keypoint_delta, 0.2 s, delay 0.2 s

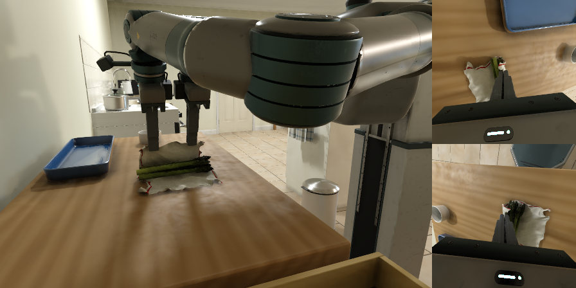R -67 152 657, -10 94 32, 28 34 -90, 2. L -156 151 606, -10 94 32, -28 -34 90, 2. Base. Camera 235, 0 24 97, 100 2 0

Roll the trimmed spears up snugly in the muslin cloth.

R509511473493490516490490526 L509518471495491518492491527 B500500500
